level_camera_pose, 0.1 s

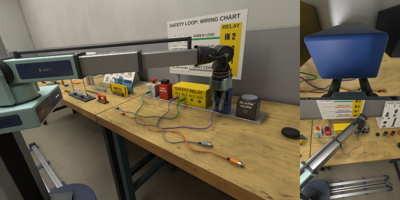R 276 328 679, -1 100 -1, 72 1 -69, 13. Base. Camera 381, -4 37 93, 99 10 0
R569582420499600499572501431013 B500500500

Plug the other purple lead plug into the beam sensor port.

R571582421500600500572500431000
